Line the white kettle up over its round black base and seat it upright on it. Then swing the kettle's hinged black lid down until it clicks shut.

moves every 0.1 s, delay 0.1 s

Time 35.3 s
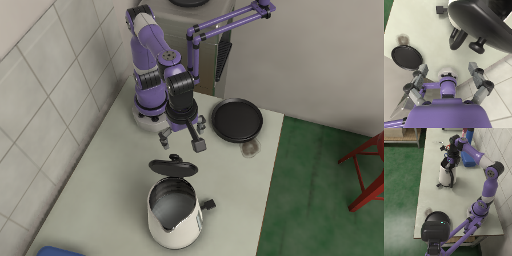C557 R494667348500600500411500455082

hold
R500502500499503499500
R499506500496508498500
R499509500494512498500
R498511500493514498500
R497511500491515497500
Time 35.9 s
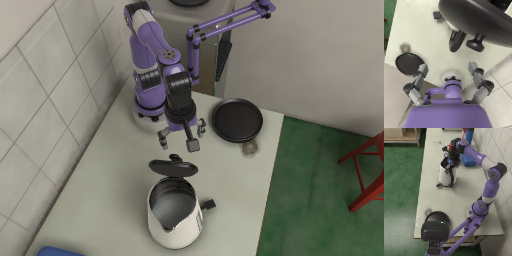C557 R493669348502600495406500465082

R497511500490515497500
R497512501490515498500
R497514500489514499500
R497515500488513500500
R496515501487512500500
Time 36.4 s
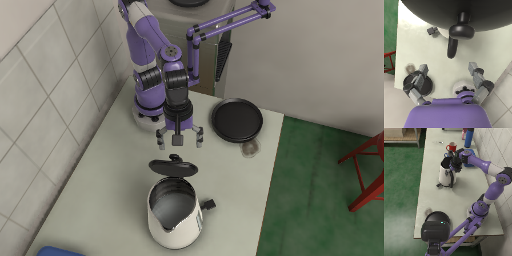C557 R492677348501596473400500496082

R496513501488510500500
R496512500489507501500
R498508500492504501500
hold
hold
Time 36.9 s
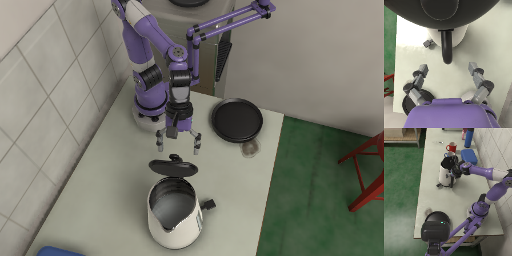C557 R490684348495589455401500510082

R500500500
hold
R500503498
R500508494
R499514489
R499520485
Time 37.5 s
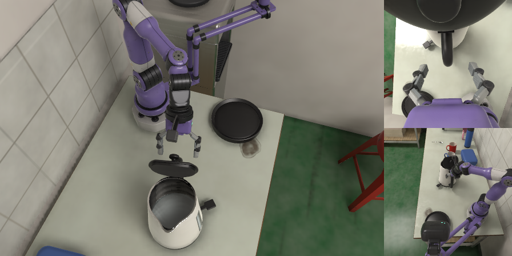C557 R490686346495589455401500510082

R499522485
R499521486
R499520487
R500518488500500500460
R499514489500500500460
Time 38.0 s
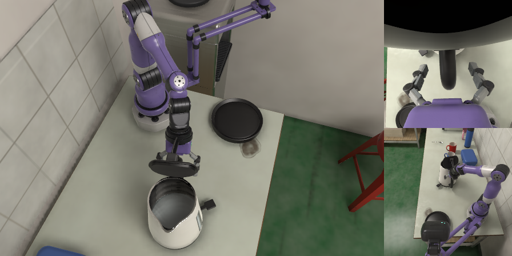C557 R489697338495589455401500510082

R499511491499500500460
R499507495
hold
R500501499500500500460
R500501500500500500460
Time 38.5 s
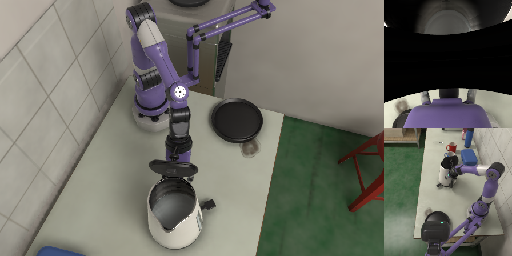C557 R489702335495589455401500510041

R500501500500500500464
hold
R500502498
hold
hold
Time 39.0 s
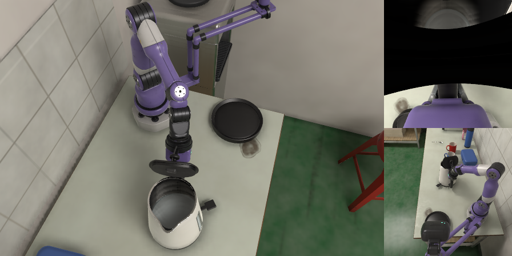C557 R489702335495589455401500511003

hold
R500501498
R500495498
R500488499
R501478501
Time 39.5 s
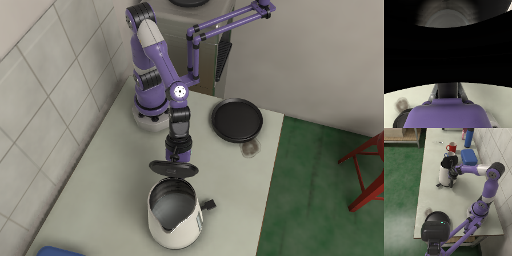C557 R489701335495590456401499510003

R503471502495500500500
R503473502
R503476503494500499500
R502484502
R501492500
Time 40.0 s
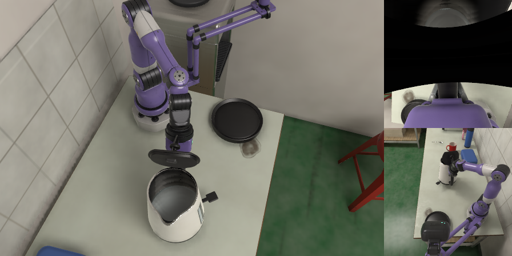C557 R490690337495590456401500511003

hold
R500495499495500501500
hold
R500495500495499500500
R500496500
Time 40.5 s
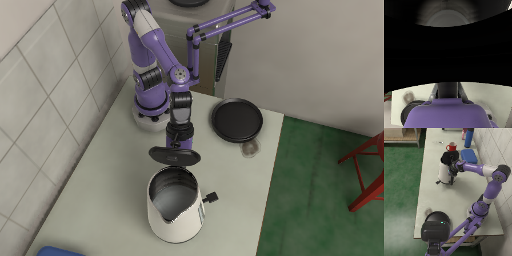C557 R490690337495589454401500510003

hold
R501496501
R505495503496496501500
R509495507496491500500
R513496512497487500500
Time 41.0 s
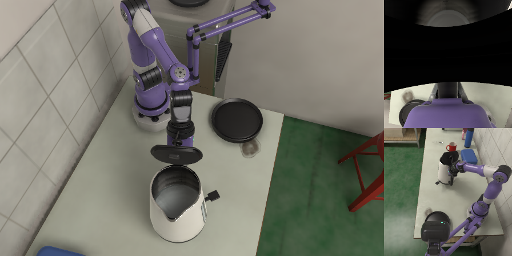C557 R492690338497588452400500505003

R515495515497485501500
R516495516497483501500
R516495516497483500500
R516496516497483500500
R516495515497483500500
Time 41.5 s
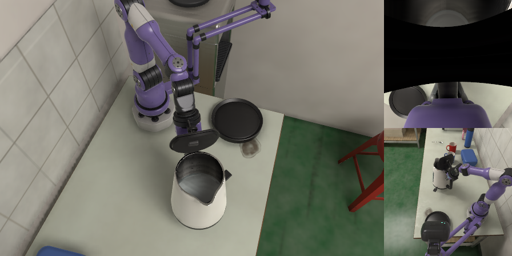C557 R500689346512588454403499474003

R515495515497483499500
R513496515497483499500
R512496516497483499500
R511496516497483499500
R510496515497483499500
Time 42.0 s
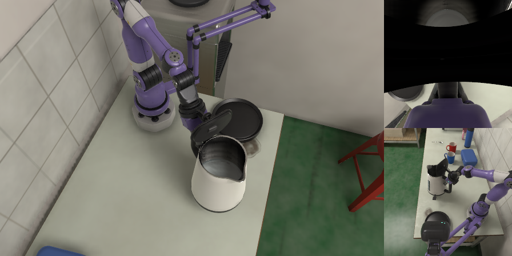C557 R508689355526588461418499443003

R510497514497484499500
R510496515497484499500
R510496516498483498500
R509496517498483498500
R507497517498483498500
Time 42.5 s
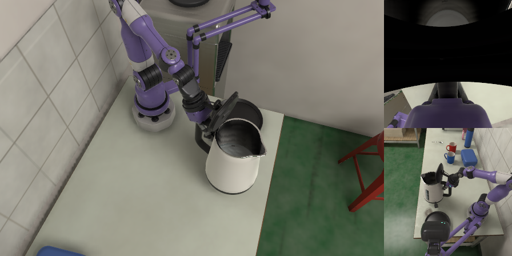C557 R513689364537589472442499419003

R506497517498483498500
R506496516498484498500
R506496516498484498500
R506496516499483497500
R505496515499483497500
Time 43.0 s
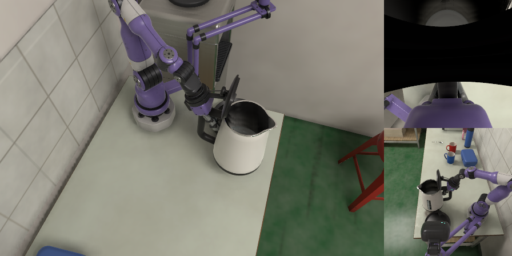C557 R517689374543589485472498404003

R504496514499484498500
R504497516499484498500
R504498516499483497500
R503499516500483497500
R503499515500483497500
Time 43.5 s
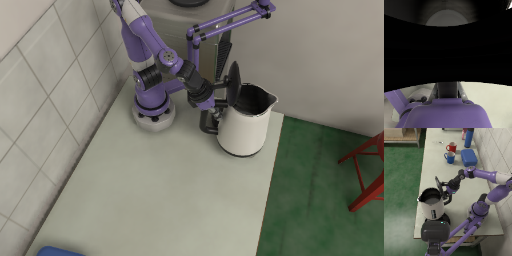C557 R519690382545589501506498400003

R502499515500483497500
R501499515500484497500
R500500515501484498500
R500500514501484498500
R501499512501487497500
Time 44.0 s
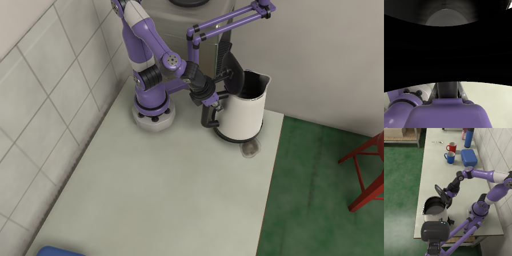C557 R520691391541590516539499408003

R502498508501492497500
R501498504501496497500
hold
R500496500503500496500
R500496500504500496500
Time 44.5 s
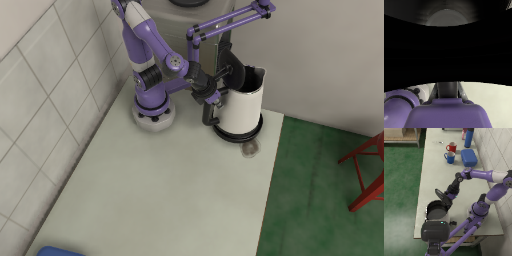C557 R520692394539590520549498413003

R500497500
hold
R501497501502500496500
R501497500503500496500
R501499500503500497500
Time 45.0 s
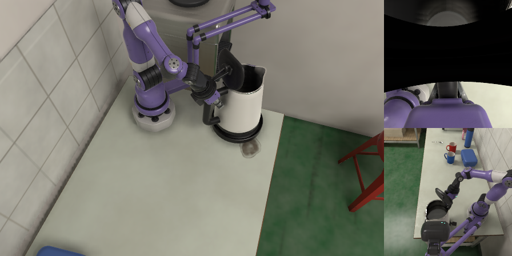C557 R520692394541588522549499413003

R502502502503500497500
R503505502503500496500
R502506500
R501505499
R501505501
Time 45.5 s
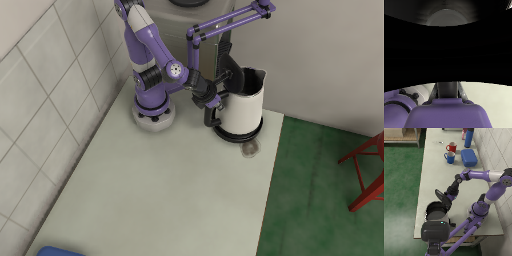C557 R521696394542588524549500413003

R501503500
R500500500
hold
hold
R502504501500500500540
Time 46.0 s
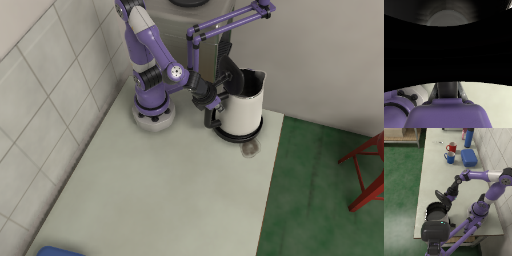C557 R521698394542587524549500413003

R502504501500500500540
R500504500501500499540
R500504500502501499540
R500503500501501499540
R500502500501500499525
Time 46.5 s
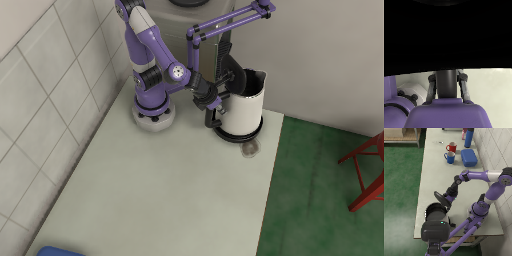C557 R522698395541588524549501413036

hold
hold
R498498499
R494490498
R490479496500500500500
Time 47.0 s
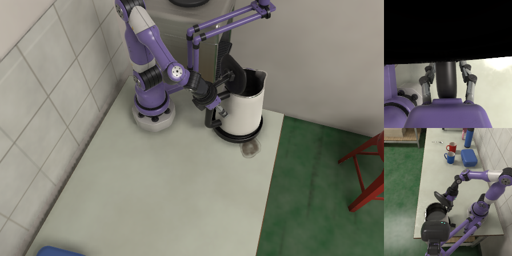C557 R521697394542587524549501413049

R486470494498499501500
R486468493495497502500
R489471493490494503500
R492474495486492504500
R493476497485492505500
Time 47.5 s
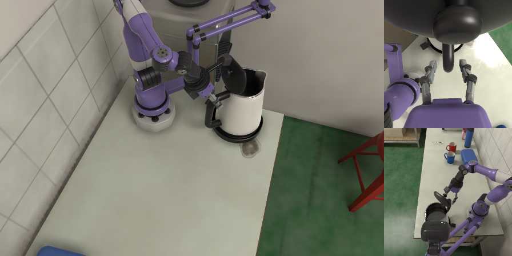C557 R514681391538591516554492416049

R494475498484493503460
R495472499484494499460
R497469500484496495460
R499467501485497492500
R505471504489495492460
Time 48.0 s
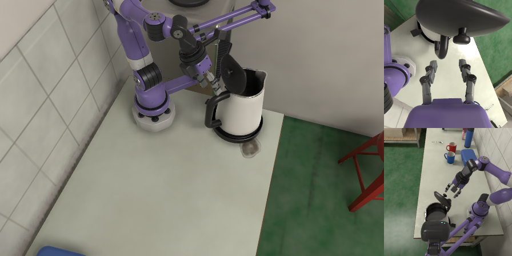C557 R512665390540591491562466429041

R514482509494491495468
R521491512498487499500
R523496512501485502500
R525499511503486503500
R527502512503487503500
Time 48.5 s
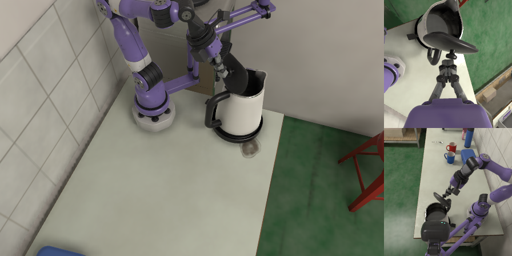C557 R521657395545589494573460445000

R528506514503487503500
R528510515504487504500
R525512514504489506500
R521514513504491506500
R518515510504493505500
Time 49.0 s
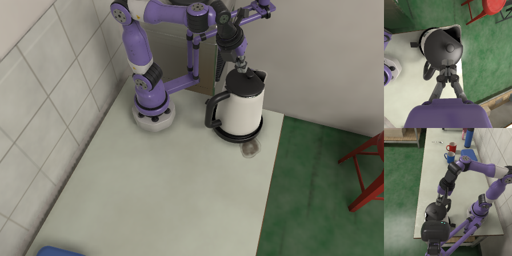C557 R535662403535593509588471462000

R515515508503495505500
R510514506503497505500
R505511502502499504500
R502507500501500502500
hold
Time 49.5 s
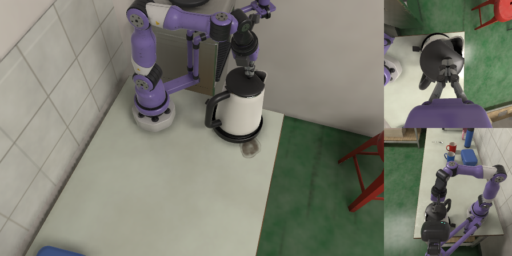C557 R541668406526595515592480466000

hold
R500498499500500498500
R499490498498501495540
R498479498496501492540
R497470497495502489540
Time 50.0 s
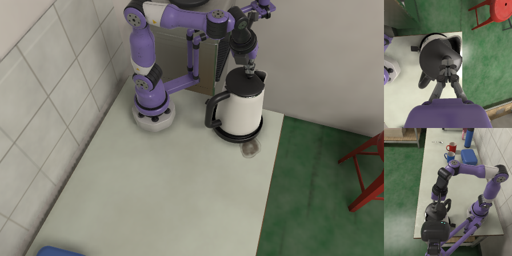C557 R541665405531594513591475466000

R497467496495502488540
R499469496496502489540
R499476497497502492540
R499484499497501494529
R499493499
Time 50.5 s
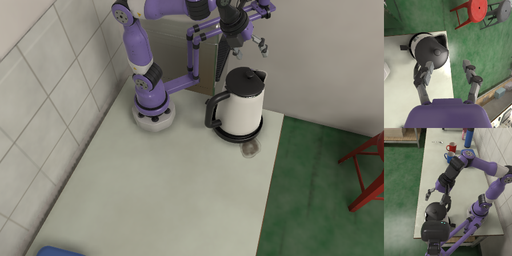C557 R540649404549587505583455466071

hold
R500500500
hold
hold
hold
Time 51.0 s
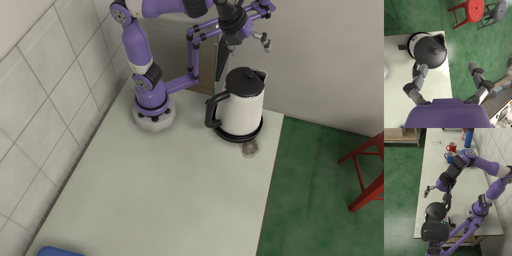C557 R539648404550586504582454466082

hold
hold
hold
hold
hold
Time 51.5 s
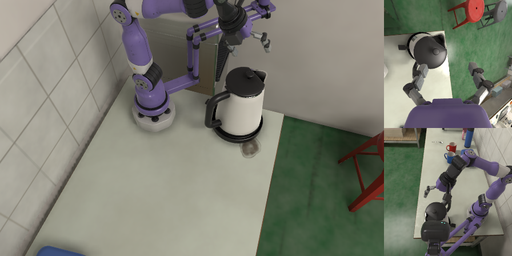C557 R539648404550586504582454466082

done
